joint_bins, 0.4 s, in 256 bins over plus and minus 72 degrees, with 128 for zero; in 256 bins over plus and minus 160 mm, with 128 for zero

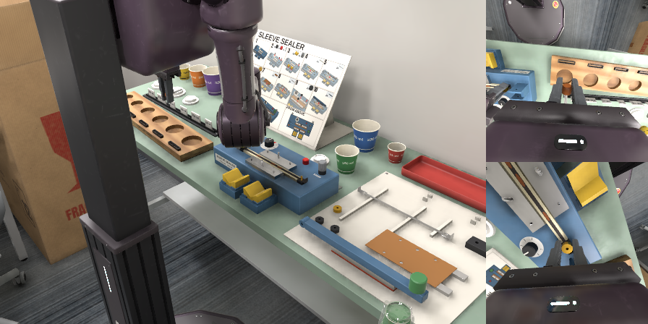R joints 3 -2 -45 84 -18 -88 4, 336 70 81, 0 0 -100, -86 51 0, 21. L joints 53 84 -91 133 -63 -28 129, 248 295 190, 0 0 -100, 5 100 0, 17. Torso joints 947. Base. Camera -479 -870 779, 56 65 -52, 73 -68 -6

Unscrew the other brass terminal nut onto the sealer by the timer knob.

132 128 131 125 100 130 95 0 128 128 128 128 128 128 128 0 128 128 128 128
